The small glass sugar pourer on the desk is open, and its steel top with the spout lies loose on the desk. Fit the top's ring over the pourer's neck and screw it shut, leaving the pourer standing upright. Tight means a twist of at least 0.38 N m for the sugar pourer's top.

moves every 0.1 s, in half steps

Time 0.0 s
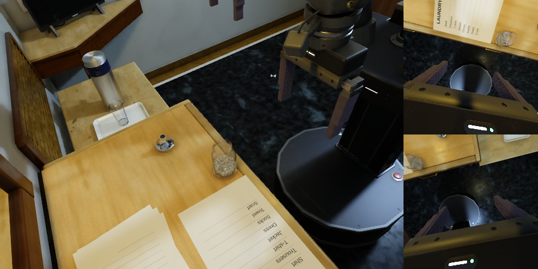C547 R509580433500600500452500588110e578504481 L539592339500600500452500588110e620506356

R502498500 L502498500
R494506491 L498506502499504506500
R483516479498498502497 L493518504499508515500
R471526467 L487528505498512521500
R461536459498496502500 L483536506498516527500
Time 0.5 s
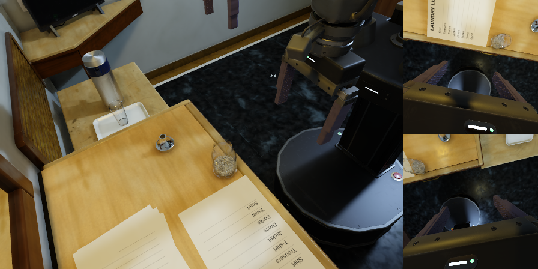C547 R503585428499600499451500587107e574504478 L536597340488599499459496591110e623505355

R451540453498496502500 L479540507498520531500
R449538452499496504497 L479542507499520533496
R449540452497496505500 L479542507499520533500
R449540454497496505500 L479542509499520533500
R452540455497496505500 L478540511499520535500
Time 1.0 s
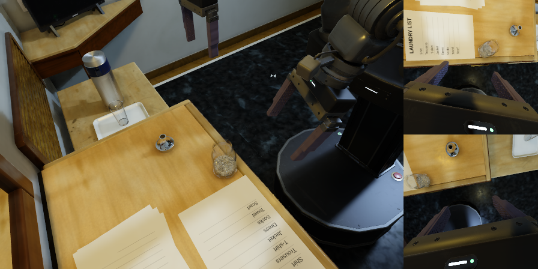C547 R489597415497600498447500585104e560509465 L529609342459591504480487597106e630505352

R452540455497496505496 L478538511497520535500
R459538460497496505500 L481534506498518531500
R466534466499496504500 L485530505500516527503
R469528470499496504497 L489528504499514523500
R471526471 L491526504498512521500
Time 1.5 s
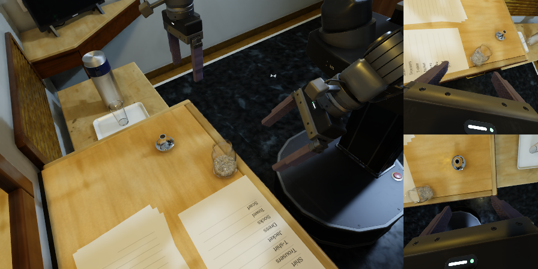C547 R478606405495600497444500583097e549517456 L525618343439578510499486599106e630508342

R474528473497498503500 L491524506498512521500
R476528472 L491522508498512519496
R474530473498498502500 L488520509500512520494
R467540468498496502500 L484528512501516524500
R460550464498496502495 L482532510500518531496e532630383
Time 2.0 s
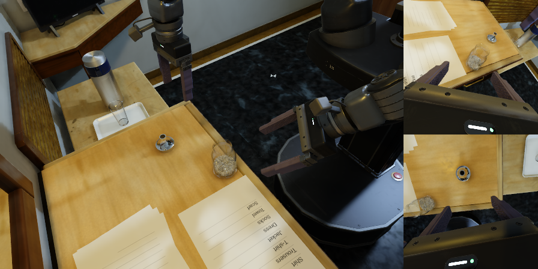C547 R469617396494600495442500581097e542525448 L521626346426565518514488598101e634524320

R459556460499496504500 L482532512499518535500
R463558459497496505493 L484530512499520535500
R465556462 L484532514499520535500
R468552464497496503495 L487536515499518533500
R471544469497496505500 L488532511498516529500
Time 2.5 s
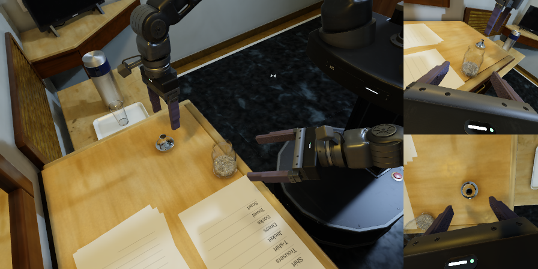C547 R459632385492599493439500579088e533543437 L516635348414540532534497594101e645567299

R475532481 L491522508498512521503
R488516492 L497512505500506510500
R498504498
hold
L501498504500500500496
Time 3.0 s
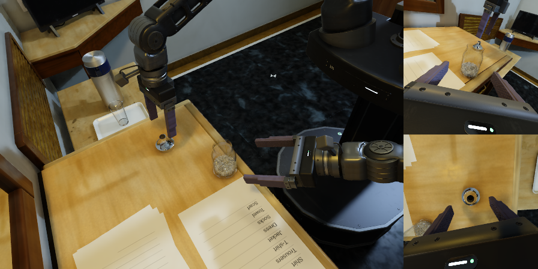C547 R456636383491599493439500579088e532549434 L515638349413534535538500593104e649582299

hold
hold
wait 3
R501496504 L503498503
hold
hold
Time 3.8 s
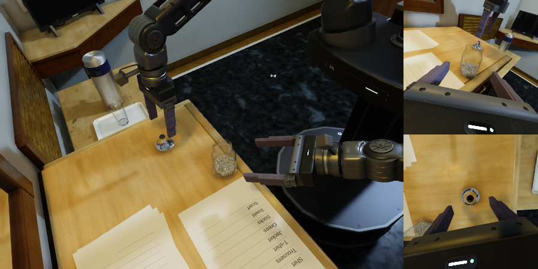C547 R456635384491599493439500579088e532549435 L515637349413534535538500593100e648582299

R502502502500500500503 L497500503500500500503
R500518502 L480510510
R498538500500500500494 L461520521500500500494
R495554497 L444524524
R497558495498500500486 L436526526500500500483
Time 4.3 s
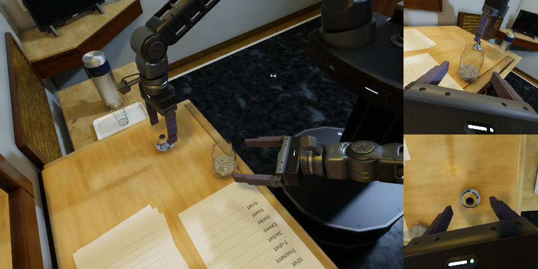C547 R456643383491599493439500579091e530554433 L507641353413534536538500593103e639586299

R497550495 L442524525
R495540497500500500481 L454518524500500500479
R498530498 L467512517
R500522500 L478508511
R500510502 L489502504
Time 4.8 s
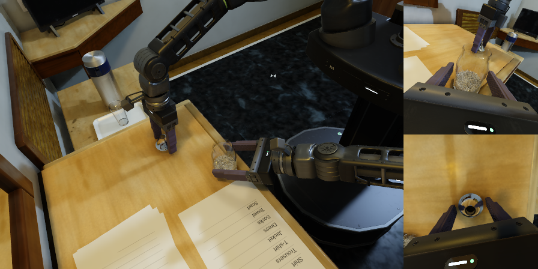C547 R455654382491599493439500579072e529562431 L495647358413534536538500592081e626591302

hold
hold
R502498500500500502460 L502498502500500500460
R502498500500500502460 L502498502500500500460
R502498502500500500460 L502498500500500500460
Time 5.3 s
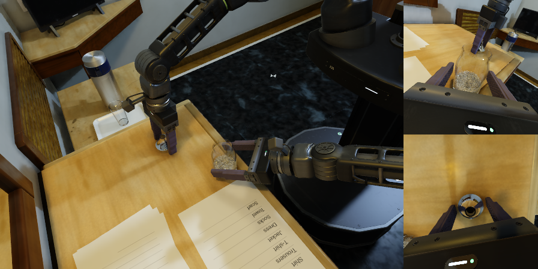C547 R454655382490599493439500579072e529562431 L495647358413534536538500592081e626591303

hold
L500498502498500500460
R502498502498500500460 L500498502498500500460
R502498502498500500490 L502498502500500500490
R502498502500500500490 L502498502500500500490
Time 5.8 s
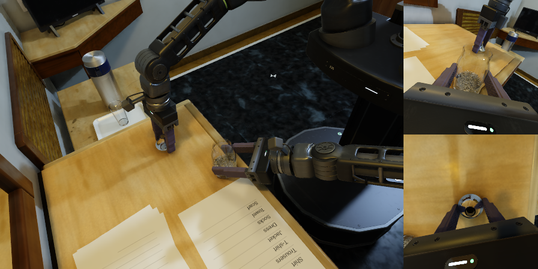C547 R454655382491599492439500579057e529562431 L495647358413535536538500592065e626590302

R502498502500500500490 L500498502500500500490
hold
hold
hold
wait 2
R509472496500492502500
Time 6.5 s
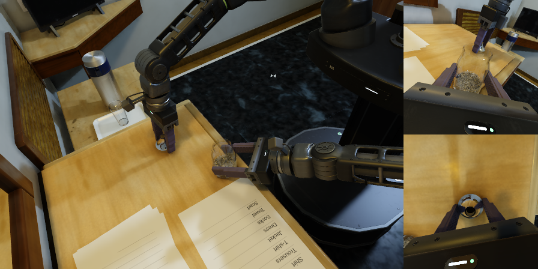C547 R455654382491599493438500579057e529562431 L495647358413535536538500592065e625590302

R518444490498482502500
R530422487499476504500
R536412486499472504500
R541406481497470505500
R546412476497468505500
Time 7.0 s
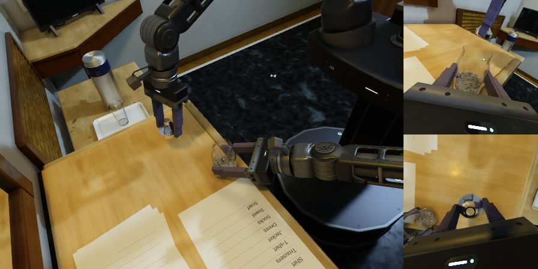C547 R463632377488598487420498561057e534542436 L495647358413535536538500592065e625590303

R559430469499466504500
R570456465499466504500
R581478458497466505500
R587494455497468505500
R588502453497470505500
